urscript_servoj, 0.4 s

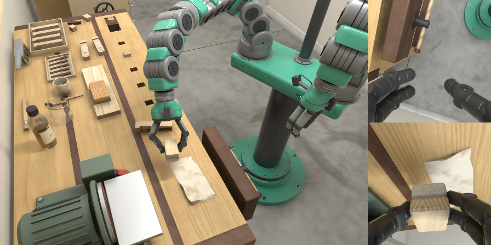R joints 36 18 -27 5 49 23 -135, 821 -4 962, 30 43 -85, -82 58 1, 34, tips 0 -25 145, 12 26 147, -12 26 146. L joints 13 6 -2 20 11 26 -23, 579 268 1072, 7 -9 -99, -98 17 -9, 34, tips 0 26 145, 12 -25 147, -12 -25 146. Camera 1205 426 1670, -50 -48 -72, -70 71 0
servoj([0.6356, 0.3215, -0.4743, 0.0863, 0.8639, 0.4010, -2.3516]) # right
rq_move(185) # right
set_thumb([0.000, -0.025, 0.145]) # right
set_index([0.012, 0.026, 0.147]) # right
set_middle([-0.012, 0.026, 0.146]) # right
servoj([0.2193, 0.1022, -0.0406, 0.3491, 0.1863, 0.4614, -0.3968]) # left
rq_move(186) # left
set_thumb([0.000, 0.026, 0.145]) # left
set_index([0.012, -0.025, 0.147]) # left
set_middle([-0.012, -0.025, 0.146]) # left

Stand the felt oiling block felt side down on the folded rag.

servoj([0.4834, 0.4247, -0.4198, 0.0031, 0.6535, 0.4646, -2.4161]) # right
rq_move(215) # right
set_thumb([0.000, -0.008, 0.140]) # right
set_index([0.012, 0.012, 0.143]) # right
set_middle([-0.012, 0.014, 0.143]) # right
rq_move(185) # left
set_thumb([0.000, 0.027, 0.146]) # left
